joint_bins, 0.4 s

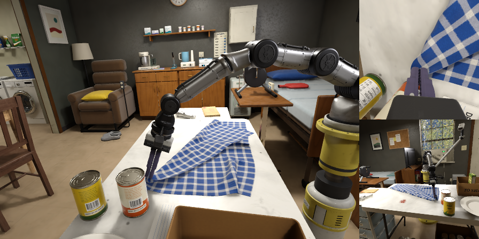R joints -16 63 7 50 2 39 103, 670 198 52, 33 12 -94, -94 -1 -33, 2. Camera 476 694 419, 16 -93 -34, -99 -14 -6

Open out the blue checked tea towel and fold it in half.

128 133 131 126 130 115 124 1
